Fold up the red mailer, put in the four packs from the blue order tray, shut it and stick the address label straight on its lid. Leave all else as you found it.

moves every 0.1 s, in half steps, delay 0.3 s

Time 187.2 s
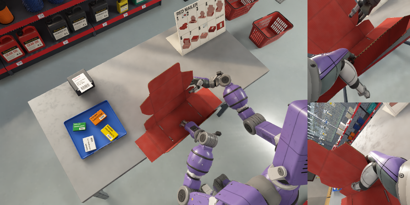C564 R566780410420509440448540575053t515513624i521581624m504582625r488582622e655776356 L572807353499600502551502414096t515512623i521394624m504390624r487393622e561788265

R515494481509500506500r500497500
R513496481511498506500i500501500m500497500r500496500 Lm502516503
R512496479511496506500
R514498479511498504500r500495500 Lm503517503
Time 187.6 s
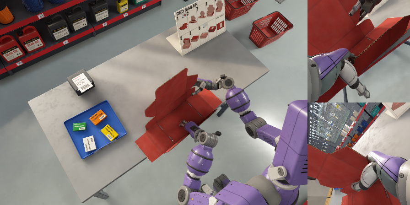C564 R569778406420509441446533578052t515513624i521579625m504582626r487583622e658780352 L572807353499600502551502414096t515512623i521394624m504390625r487393622e561788265

R514498479513498504500 Lm503517503
R515498481513498504500r501495499 Lm502517503
R515498481513498505500m500500499r501495499 Lm502518504
R515500481513498505500m500501500r501495499
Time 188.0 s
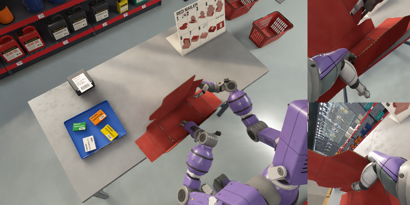C564 R572778401420512440444524579051t515513624i521580625m504579626r487582622e661783348 L572807353499600502551502414096t515512623i521394624m504391625r487393622e561788265

R515504481511498504500 Lm502519504
R513504481511496504500
R511504484511498502500 Lm502520503
R510504488507498503500r500496500
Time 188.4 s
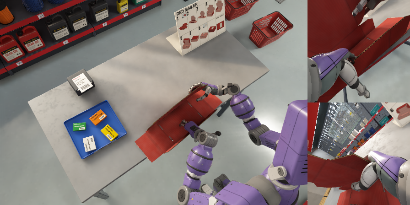C564 R575777397421515441442513581051t515513624i521580625m504580625r488581621e665786344 L572807353499600502551502414096t515512623i521394624m504391625r487393622e561788265

R507502493 Lm502521503
hold
R500502500500500500500
Rr500496500 Lm502521503
